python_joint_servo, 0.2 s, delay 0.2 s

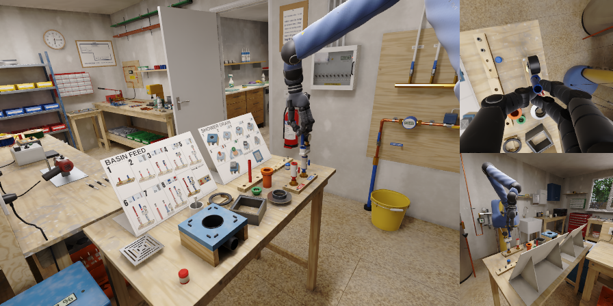R joints 17 140 -58 102 -59 43 -39, 203 -908 246, -13 8 -99, -42 90 13, 0, tips 0 -10 175, 15 13 178, -15 -1 174. Torso joints 638. Base. Camera 639 89 560, -10 -93 -35, -99 14 -7
arm.servo_j([0.292, 2.438, -1.020, 1.775, -1.025, 0.748, -0.675])
arm.gripper.move(0.000)
arm.move_thumb(0.000, -0.010, 0.175)
arm.move_index(0.015, 0.013, 0.178)
arm.move_middle(-0.015, -0.001, 0.174)
torso.move(0.638)
base.move(0.000, 0.000, 0.000)

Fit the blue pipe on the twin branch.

arm.servo_j([0.322, 2.439, -0.997, 1.812, -1.064, 0.694, -0.653])
arm.move_thumb(0.000, 0.013, 0.162)
arm.move_index(0.015, -0.013, 0.165)
arm.move_middle(-0.015, -0.013, 0.167)
torso.move(0.637)
